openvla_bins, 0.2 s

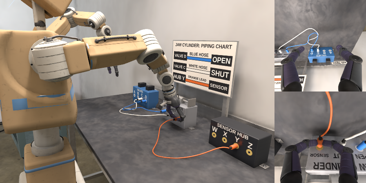R 195 140 996, 31 86 40, -49 -22 84, 9, tips 0 -14 130, 0 12 130. L -142 -111 1210, 18 92 34, -48 -22 85, 92, tips 0 54 146, 0 -54 147. Base. Camera 426, 1 -97 -25

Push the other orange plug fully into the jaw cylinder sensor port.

130 127 129 128 128 128 0 128 130 127 128 126 126 128 128 128 128 128 128 187 128 128 128 128 128 128 128 128 128
